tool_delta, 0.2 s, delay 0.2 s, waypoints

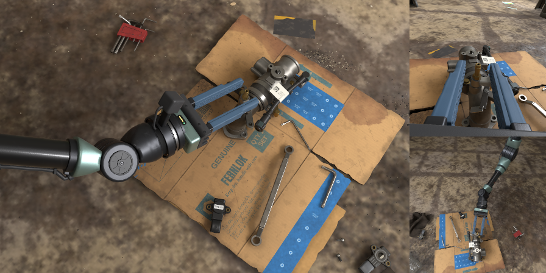R 79 690 338, 81 21 54, 56 0 -83, 32. Camera 801, 2 93 36, 100 -2 0

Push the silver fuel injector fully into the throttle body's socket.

R518498477500499501500
